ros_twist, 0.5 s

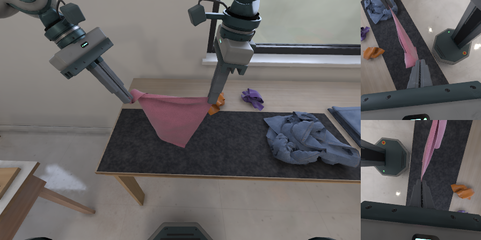R 457 -90 362, 1 11 -99, 100 -3 1, 2. L 462 155 360, -9 -47 -88, -92 37 -10, 2. Base. Head 0 49. Camera 133 1 641, 66 0 -75, 0 -100 0

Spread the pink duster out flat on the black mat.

right_twist: {linear: {x: 0.000, y: 0.001, z: 0.000}, angular: {x: 0.00, y: 0.00, z: 0.00}}
right_gripper: {position: 0.000}
left_twist: {linear: {x: 0.003, y: 0.015, z: -0.001}, angular: {x: -0.16, y: 0.17, z: 0.36}}
left_gripper: {position: 0.000}
cmd_vel: {linear: {x: 0.000, y: 0.000}, angular: {z: 0.000}}
head: {pan: 0.00, tilt: 0.00}
